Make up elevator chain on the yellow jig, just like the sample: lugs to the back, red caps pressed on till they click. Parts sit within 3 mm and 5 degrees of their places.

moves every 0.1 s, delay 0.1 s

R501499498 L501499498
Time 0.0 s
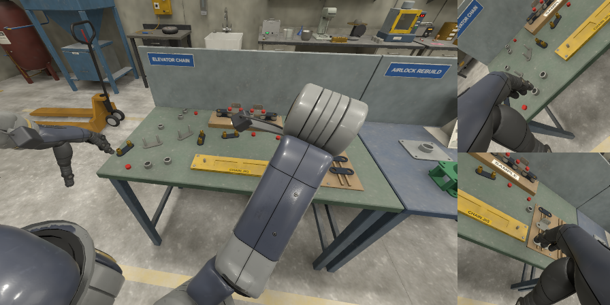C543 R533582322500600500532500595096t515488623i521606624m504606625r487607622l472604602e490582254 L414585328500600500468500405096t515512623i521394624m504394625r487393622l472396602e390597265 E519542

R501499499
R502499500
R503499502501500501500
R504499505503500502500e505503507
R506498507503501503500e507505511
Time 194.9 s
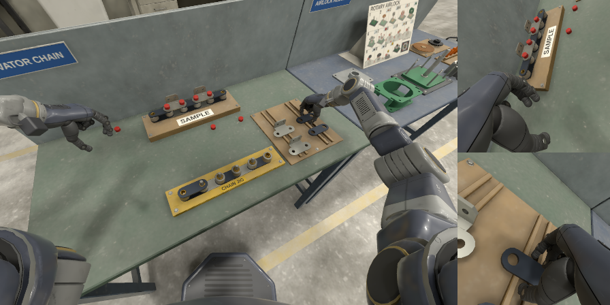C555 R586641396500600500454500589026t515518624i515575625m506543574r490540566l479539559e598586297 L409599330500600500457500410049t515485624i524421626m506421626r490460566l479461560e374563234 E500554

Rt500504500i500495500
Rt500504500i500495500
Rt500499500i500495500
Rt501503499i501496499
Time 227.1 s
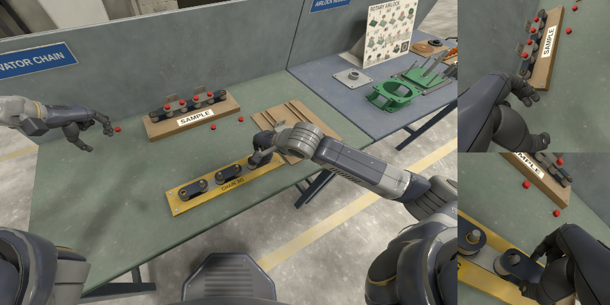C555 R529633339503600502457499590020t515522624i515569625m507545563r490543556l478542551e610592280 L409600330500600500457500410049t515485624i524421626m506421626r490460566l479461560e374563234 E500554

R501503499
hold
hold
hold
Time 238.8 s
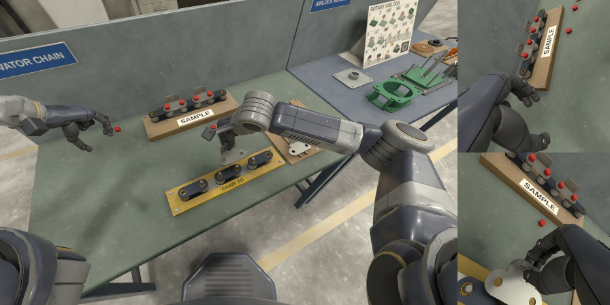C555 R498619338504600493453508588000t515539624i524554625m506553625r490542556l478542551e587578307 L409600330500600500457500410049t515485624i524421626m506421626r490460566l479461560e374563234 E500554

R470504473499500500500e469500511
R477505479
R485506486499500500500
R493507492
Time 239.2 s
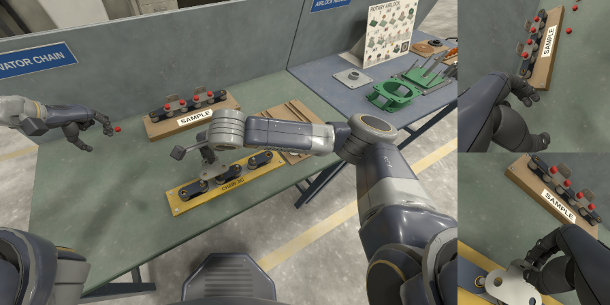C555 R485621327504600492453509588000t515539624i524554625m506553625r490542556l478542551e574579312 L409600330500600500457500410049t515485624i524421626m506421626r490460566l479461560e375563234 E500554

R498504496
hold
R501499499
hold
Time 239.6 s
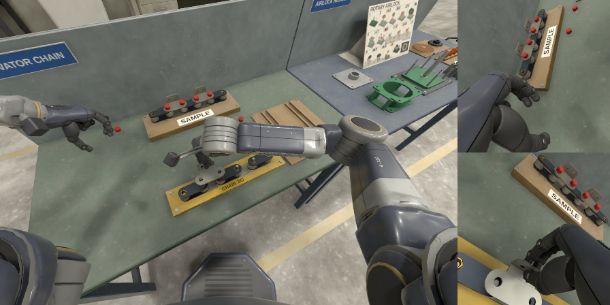C555 R483623325504600491453510588000t515539624i524554625m506553625r490542556l478542551e571580312 L410600330500600500457500410049t515485624i524421626m506421626r490460566l479461560e375563234 E500554

hold
hold
hold
R502499499
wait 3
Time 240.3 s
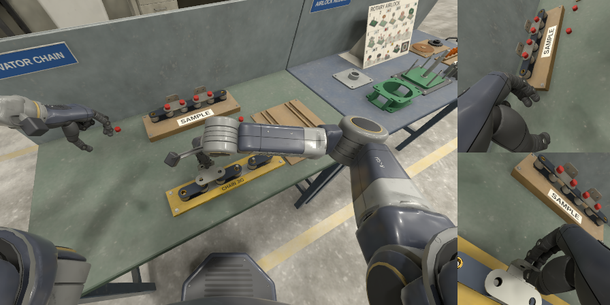C555 R483624325504600491453510588000t515539624i524554625m506553625r490542556l478542551e572580312 L409600330500600500457500410049t515485624i524421626m506421626r490460566l479461560e375563234 E500554

R501500499500499500500
R501501498499498500500
R501504498
R501506499
R501508499
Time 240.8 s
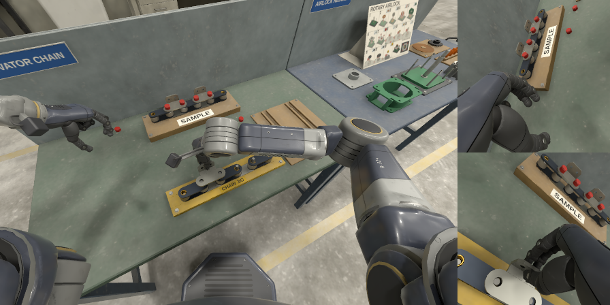C555 R483625325504599491451510587000t515539624i524554625m506553625r490542556l478542551e572581312 L409600330500600500457500410049t515485624i524421626m506421626r490460566l479461560e375563234 E500554

R501508499
R501507499
R501505499
R501503499
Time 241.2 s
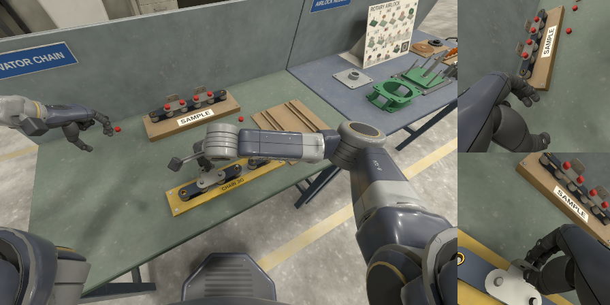C555 R483629325504599491451510587000t515539624i524554625m506553625r490542556l478542551e572583311 L409600330500600500457500410049t515485624i524421626m506421626r490460566l479461560e375563234 E500554

hold
hold
Rt501515495i499494498m499493497r500501500
Rt500505498i500498499m500498499r500501500
R501500499t500499500i500501500m500501500r500499500
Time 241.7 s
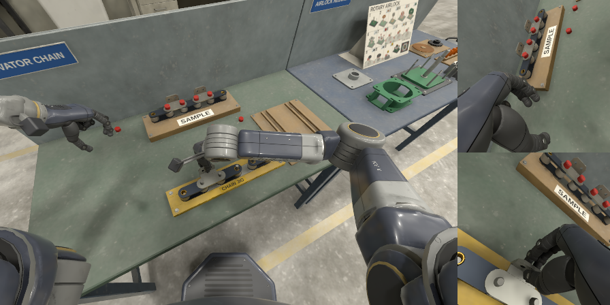C555 R483630325504599491452510587000t515539624i524554625m506554625r490543556l478542551e573584311 L409600330500600500457500410049t515485624i524421626m506421626r490460566l479461560e375563234 E500554

Rt500498500i500502500m500502500r500499500
Rt500497500i500503500m500503500
Rt500496500i500504500m500504500
Rt500489500i500511500m500512500r500500503l500499503
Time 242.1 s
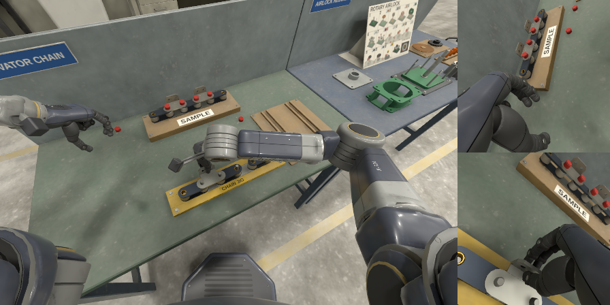C555 R483630325504599491452510587006t515535624i524557625m506556625r490542556l478542551e573584311 L409600330500600500457500410049t515485624i524421626m506421626r490460566l479461560e375563234 E500554

Rt500491500r500499503
Rt500494500r500499507l501498506
Rl501499503
hold
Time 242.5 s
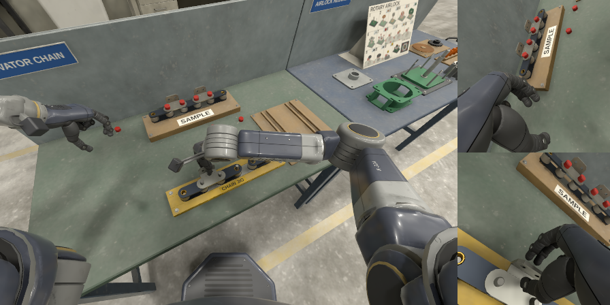C555 R483630325504599490452510587025t515526625i524567625m506567625r490541561l478540555e573584311 L409600330500600500457500410049t515485624i524421626m506421626r490460566l479461560e375563234 E500554

Rr500500502l500500502
Rr500500502
Rr500500502
Rl500500502
Rr500500501
R501498499l501500501
R501493499e499492503
R501487499e499489504
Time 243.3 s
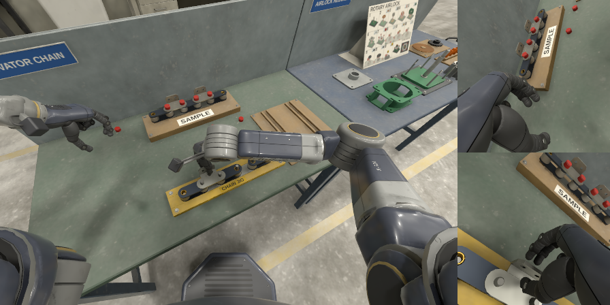C555 R483629325504599490452510587026t515526625i524567625m506568625r490541566l479539559e573582311 L409600330500600500457500410049t515485624i524421626m506421626r490460566l479461560e375563234 E500554

R502483499e499491503
R505481501
R513484504
R522489508501500500500
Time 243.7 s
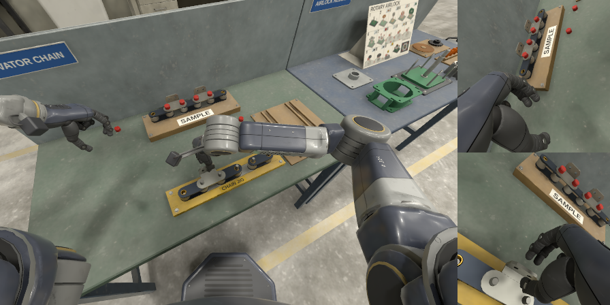C555 R484622326504599491451510587026t515526625i524567625m506568625r490541566l479539559e575578312 L409600330500600500457500410049t515485624i524421626m506421626r490460566l479461560e375563234 E500554

R533494513
R541497517501500501500e539500483
R546498519502500501500e543501478
R547499519e540502476
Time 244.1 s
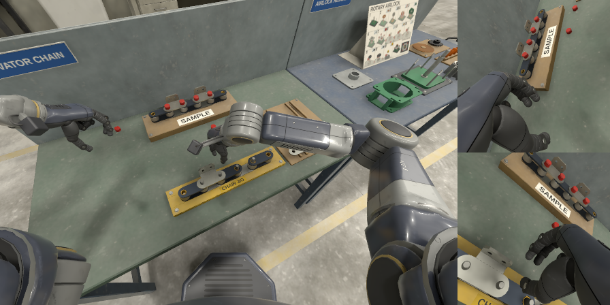C555 R497620331504600492452509587026t515526625i524567625m506568625r490541566l479539559e586579308 L410600330500600500457500410049t515485624i524421626m506421626r490460566l479461560e375563234 E500554

R547500519501501501500e536502474
R547500519502501501500e534501472
R547500519e530501472
R547500519502501500500e527501472
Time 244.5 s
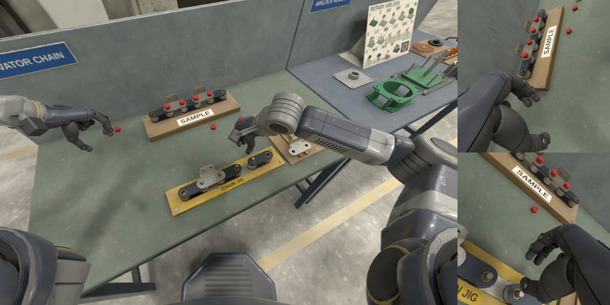C555 R517620340502600494452506588026t515526625i524567625m506568625r490541566l479539559e603579296 L409600330500600500457500410049t515485624i524421626m506421626r490460566l479461560e374563234 E500554

R547499520502501501500
R547499519
R547499519501501501500
R547500520502501500500e513500480
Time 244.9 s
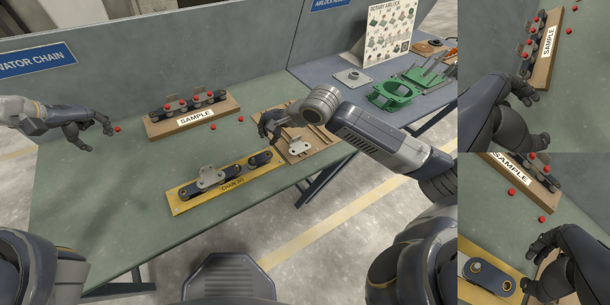C555 R537620349501600496453504588026t515526625i524567625m506568625r490541566l479539559e613580284 L409600330500600500457500410049t515485624i524421626m506421626r490460566l479461560e374563234 E500554

R546500519502501500500e510500483
R544500518502501501500e508500485
R538503515
R530506512501500500500
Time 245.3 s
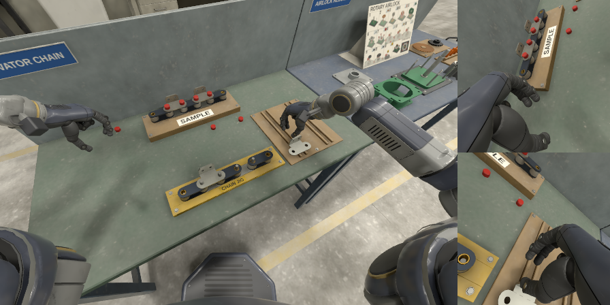C555 R557620358500600499454501589026t515526625i524567625m506568625r490541566l479539559e618581276 L409600330500600500457500410049t515485624i524421626m506421626r490460566l479461560e374563234 E500554

R518509507501500500500
R509510503
R504506500
R501502499
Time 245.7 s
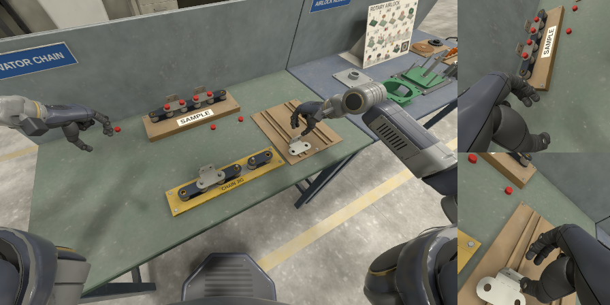C555 R566624362500600500454500589026t515526625i524567625m506568625r490541566l479539559e618583273 L409600330500600500457500410049t515485624i524421626m506421626r490460566l479461560e374563234 E500554

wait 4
R500499499
hold
hold
R499506499
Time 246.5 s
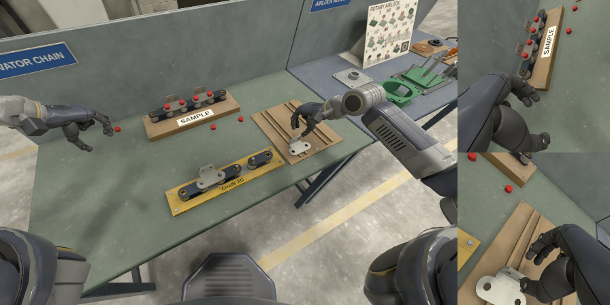C555 R566624362500600500454500589026t515526625i524567625m506568625r490541566l479539559e618583273 L409600330500600500457500410049t515485624i524421626m506421626r490460566l479461560e374563234 E500554

R499514499
R500521498
R501524498500501500500e498510496
R501520499e498507498
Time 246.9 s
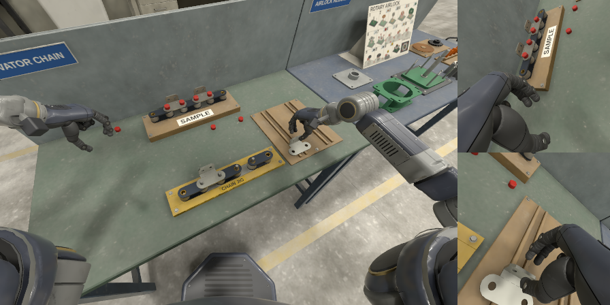C555 R566631362500600500454500589026t515526625i524567625m506568625r490541566l479539559e617587272 L409600330500600500457500410049t515485624i524421626m506421626r490460566l479461560e374563234 E500554

R500513499e498506499
R499507499e498503501
R500502499
hold
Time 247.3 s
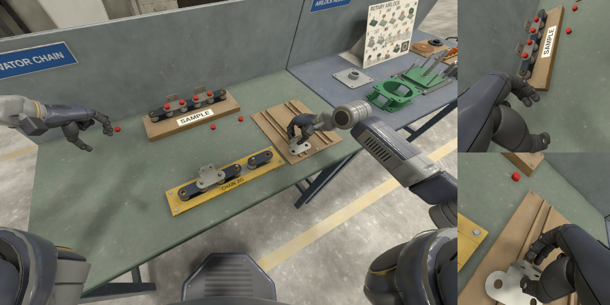C555 R566636362500600500455500589026t515526625i524567625m506568625r490541566l479539559e616589271 L409600330500600500457500410049t515485624i524421626m506421626r490460566l479461560e374563234 E500554

hold
Rt500506500i500495500m500495500
hold
Ri500495500m500495500
Rt500505500i500495500m500495500
Rt500505500i500495500m500495500
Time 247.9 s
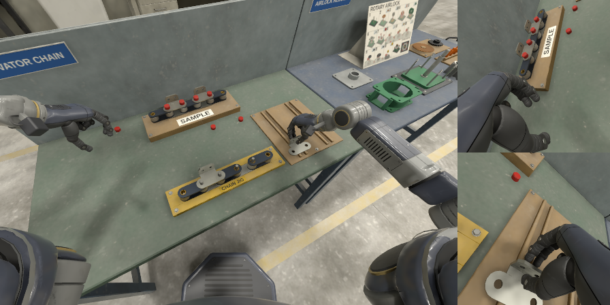C555 R566636362500600500455500589016t515531625i524562625m506563625r490541566l479539559e616589271 L409600330500600500457500410049t515485624i524421626m506421626r490460566l479461560e374563234 E500554

Rt500505500i500495500m500495500
Rt500505500i499495500m500494500
Rt500505500i499495500m500495500
Rt500501500i500494500m500494500
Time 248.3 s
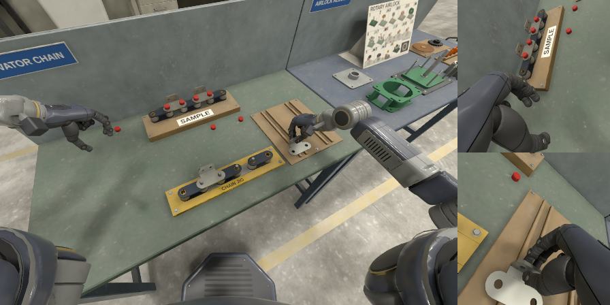C555 R566636362500600500455500589005t515537625i524557626m506557626r490541566l479539559e616589271 L409600330500600500457500410049t515485624i524421626m506421626r490460566l479461560e374563234 E500554

Rt500505498i500498499m500498498
Rt501512495i499495497m500495496r500500498l500500499
Rt502521492i498493496m500493495r500500497l500500497
Rt502521492i498492497m499491496
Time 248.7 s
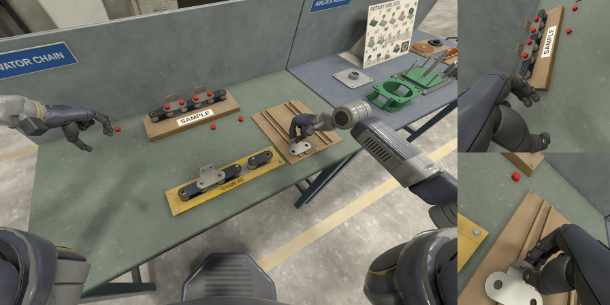C555 R566637362500600500455501589001t515538624i524554625m506554625r490541565l479539559e616589271 L409600330500600500457500410049t515485624i524421626m506421626r490460566l479461560e374563234 E500554

Ri498491497m499491496r500500497l501500497
Rr500500497l501501498
Rl501501498
Ri497491496r500500497l500500498
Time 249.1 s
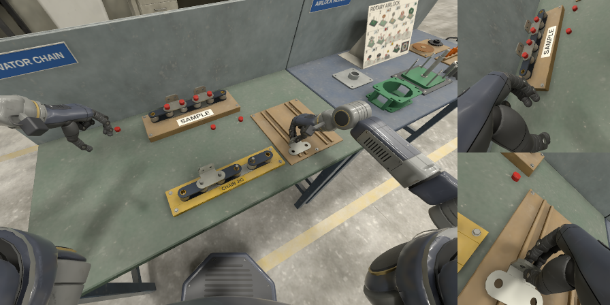C555 R566636362500600500455500589000t515539624i524554625m506554625r490540561l479540555e616589271 L409600330500600500457500410049t515485624i524421626m506421626r490460566l479461560e374563234 E500554

R500496499
R500491499r500501497l500500498
R497483498
R493477496
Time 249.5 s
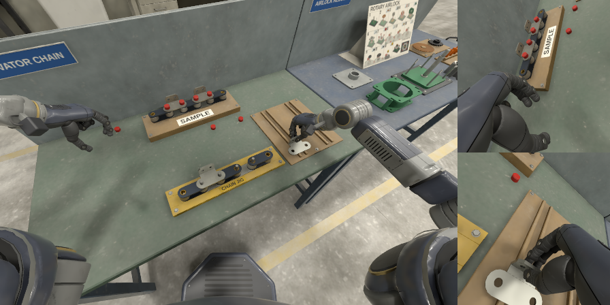C555 R566635362500600500455500589000t515539624i523554625m506554625r490541559l479540553e617588271 L409600330500600500457500410049t515485624i524421626m506421626r490460566l479461560e374563234 E500554

R487474494t502519492r500501498l500501499
R480475491499500499500
R472480488498500499500e498486514
R463485484e495488517
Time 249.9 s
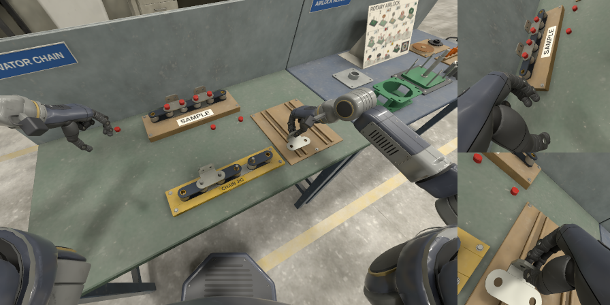C555 R560625360501600499455501589000t515539624i523554625m506554625r490542557l478541552e617584274 L409600330500600500457500410049t515485624i524421626m506421626r490460566l479461560e374563234 E500554

R458489482498500499500e492492520
R456493481498500499500e488495523
R455496481498500499500e485497524
R455499481498499499500e482497526
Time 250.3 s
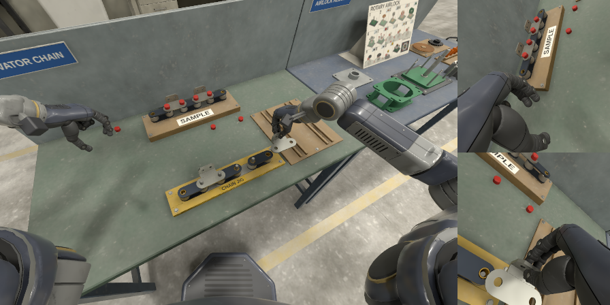C555 R543620352502600497455504589000t515539624i523554625m506554625r490542556l478541551e614580282 L409599330500600500457500410049t515485624i524421626m506421626r490460566l479461560e374563234 E500554

R456500482498499499500e479497527
R457500482498500499500e476498527
R461501483498500499500e476498525
R468503485e478500520
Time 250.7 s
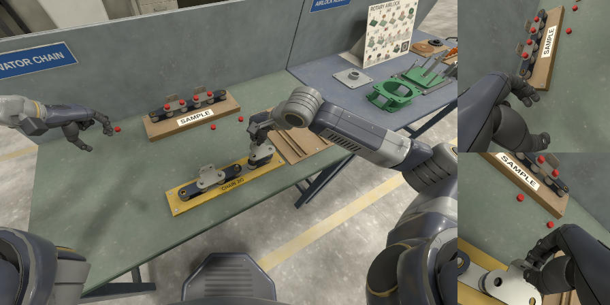C555 R523621345504600494454507589000t515539624i523554625m506554625r490542556l478541551e605580293 L409600330500600500457500410049t515485624i524421626m506421626r490460566l479461560e374563234 E500554

R477504489499500500500e482502514
R486505493499500500500e489502508
R493504496
hold
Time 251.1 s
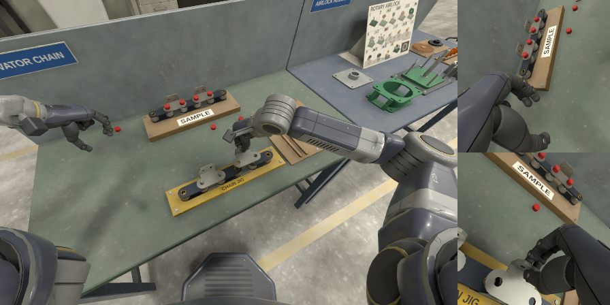C555 R512623340505600492454509589000t515539624i523554625m506554625r490542556l478541551e598580300 L409600330500600500457500410049t515485624i524421626m506421626r490460566l479461560e375563234 E500554

hold
hold
hold
R501500499500499500500
R501500498500498500500
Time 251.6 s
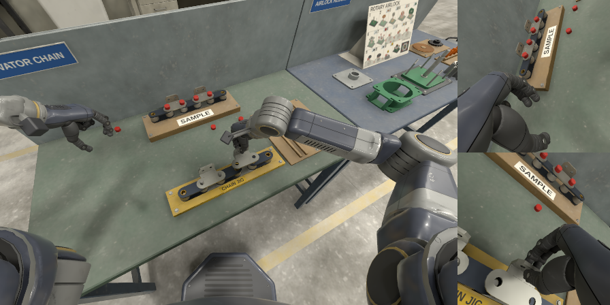C555 R511623340504600492454509588000t515539624i523554625m506554625r490542556l478541551e597580300 L409600330500600500457500410049t515485624i524421626m506421626r490460566l479461560e374563234 E500554

R501500498499498500500
R501500498
R501503499500499500500
R500506499
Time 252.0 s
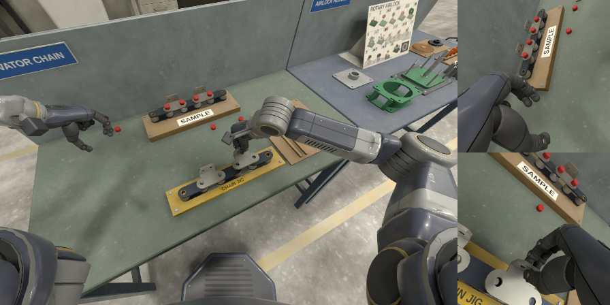C555 R511624339505600491452510587000t515539624i523554625m506554625r490542556l478541551e597580300 L409600330500600500457500410049t515485624i524421626m506421626r490460566l479461560e374563234 E500554

R501508499
R501508499
R501507499
R501506499
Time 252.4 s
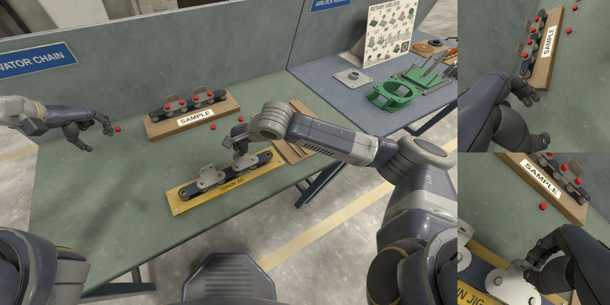C555 R511627339505600491452510587000t515539624i523554625m506554625r490542556l478541551e597582299 L409600330500600500457500410049t515485624i524421626m506421626r490460566l479461560e375563234 E500554

hold
hold
hold
Rt501518493m499492496r499501499l500501499
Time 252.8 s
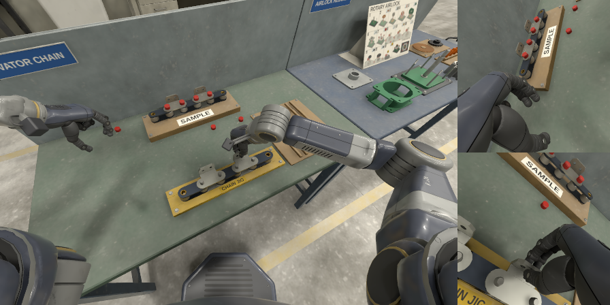C555 R511629339505600491452510587000t515539624i523554625m506554625r490542556l478541551e597584299 L409600330500600500457500410049t515485624i524421626m506421626r490460566l479461560e374563234 E500554

R501500499t501509497i500496498m500496498r500501500
Rt500499500i500501500m501500500r500499500l500500501
Rt500498500i500502500m500502500r500499500l500499501
Rt500497500i500503500m500503500
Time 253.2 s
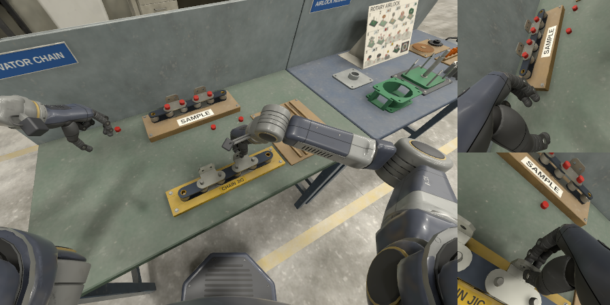C555 R511629339505600492452510587002t515538624i523555625m507555625r490542556l478542551e597584299 L409600330500600500457500410049t515485624i524421626m506421626r490460566l479461560e374563234 E500554

Rt500497500i500504500m500504500
Rt500492500i500508500m500509500r500500502l501500502
Rt500491500i500509500m500510500r500499506l500500503
Rl501499503
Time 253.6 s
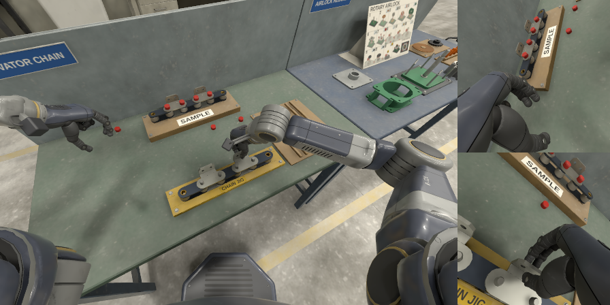C555 R511629339505600491452510587014t515532624i523562625m507562625r490541557l478541553e597584299 L409600330500600500457500410049t515485624i524421626m506421626r490460566l479461560e374563234 E500554

Rr500499503l500499502
Rt500498500r500500502l501498503
Ri500501500r500500502l501499503
Rl501499503
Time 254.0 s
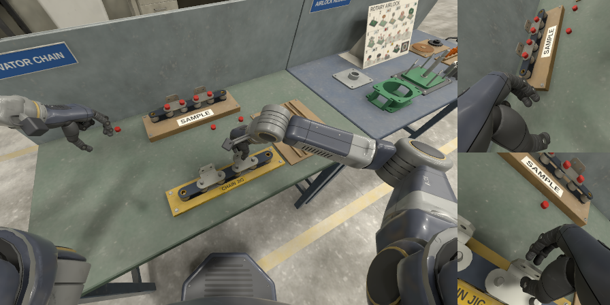C555 R511629339505600491452510587025t515527624i523567625m507567625r490540562l478539556e597584299 L409600330500600500457500410049t515485624i524421626m506421626r490460566l479461560e374563234 E500554

Rr500500502
Rr500500502l500500502
Rr500500502
hold
R501497499
R501493499
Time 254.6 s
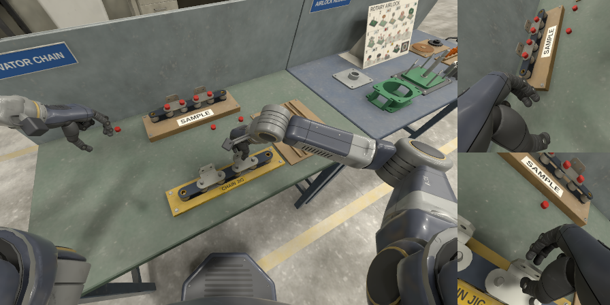C555 R511629339505600491452510587026t515526624i523567625m507567625r490540566l479539560e597584299 L409600330500600500457500410049t515485624i524421626m506421626r490460566l479461560e374563234 E500554

R501487499
R501483499
R501484499e500490504
R501487499e501491503
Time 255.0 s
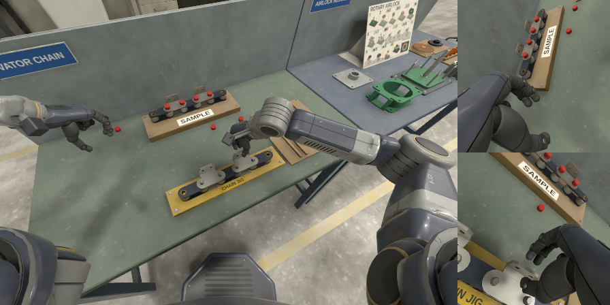C555 R511624339505600491452510587026t515526624i523567625m507567625r490540566l479539560e597581300 L409600330500600500457500410049t515485624i524421626m506421626r490460566l479461560e374563234 E500554

R500492499e500495502
hold
hold
hold
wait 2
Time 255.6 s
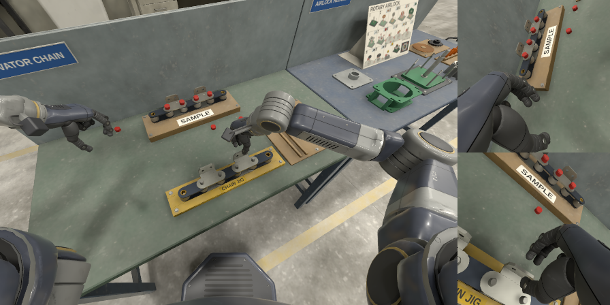C555 R511621340505600491452510587026t515526624i523567625m507567625r490540566l479539560e597579300 L409600330500600500457500410049t515485624i524421626m506421626r490460566l479461560e374563234 E500554

R502500498
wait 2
R501499500t500499500i500501500m500501500
R501496504500501501500t500495500i500505500m500505500
R501493511501503501500m500505500
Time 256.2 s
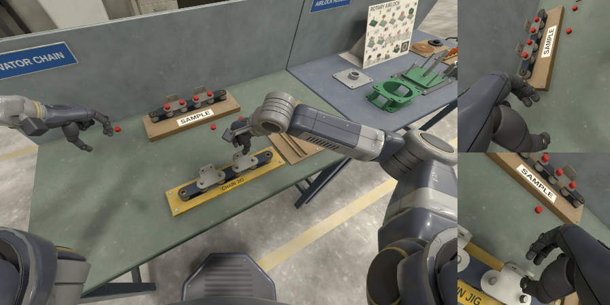C555 R511621340505600491452510587027t515526624i523568625m507568625r490540566l479539560e598579300 L409600330500600500457500410049t515485624i524421626m506421626r490460566l479461560e374563234 E500554

R502493522501507500500
R503494532501510500500
R504496541502512501500e488494510
R504497548503513501500e486493511
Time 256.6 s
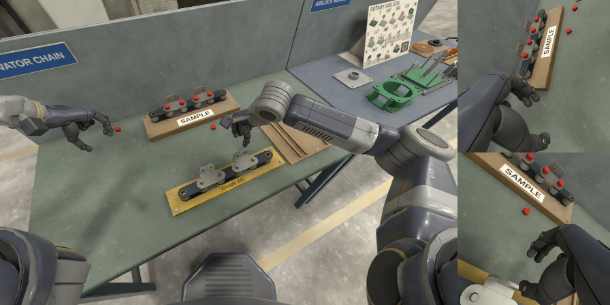C555 R512619349504600492460509591035t515522624i523572625m507572625r490540566l479539560e595578303 L409600330500600500457500410049t515485624i524421626m506421626r490460566l479461560e374563234 E500554

R505498551503514501500e481493513
R505499551503515501500
R504502550504515500500
R504505550504515500500
